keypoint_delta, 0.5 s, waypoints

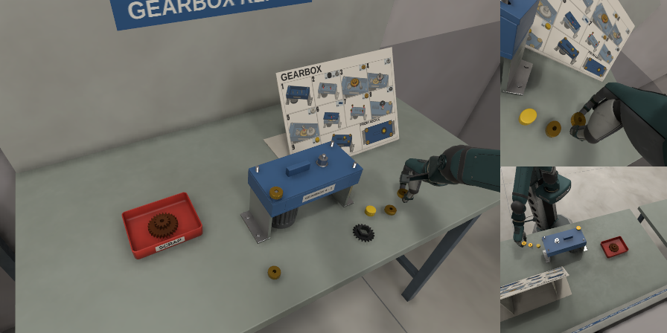R 422 636 584, 0 100 0, 14 0 99, 13, tips 16 27 125, 16 66 125, 6 43 64. Base. Camera 699, 2 69 73, 100 -3 0

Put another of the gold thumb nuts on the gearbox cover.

R413424535506500512496500486t501508498i501493498m500501499 B500500500
